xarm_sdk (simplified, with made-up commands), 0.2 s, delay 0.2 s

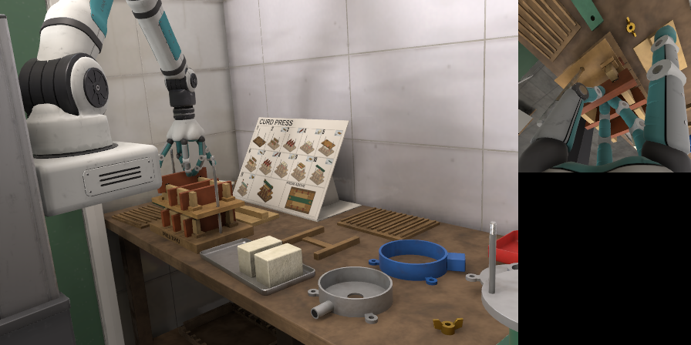R 473 283 165, -2 2 -100, -8 -100 -1, 8, tips 0 -12 146, 100 -33 140, 7 9 146, -7 9 146, -89 -29 145. Base. Camera -241 -822 423, 65 73 -21, 73 -67 -9
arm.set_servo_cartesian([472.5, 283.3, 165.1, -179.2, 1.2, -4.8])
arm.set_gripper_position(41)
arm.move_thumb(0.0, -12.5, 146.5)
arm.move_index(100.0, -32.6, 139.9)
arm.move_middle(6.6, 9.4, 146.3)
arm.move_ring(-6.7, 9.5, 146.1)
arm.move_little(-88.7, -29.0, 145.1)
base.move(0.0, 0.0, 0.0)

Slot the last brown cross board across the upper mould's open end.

arm.set_servo_cartesian([472.4, 283.2, 142.8, -179.2, 1.1, -4.8])
arm.set_gripper_position(0)
arm.move_thumb(0.0, 8.5, 132.2)
arm.move_index(99.8, -32.5, 140.4)
arm.move_middle(1.6, -8.6, 135.3)
arm.move_ring(-1.6, -7.5, 136.1)
arm.move_little(-88.7, -29.2, 145.0)
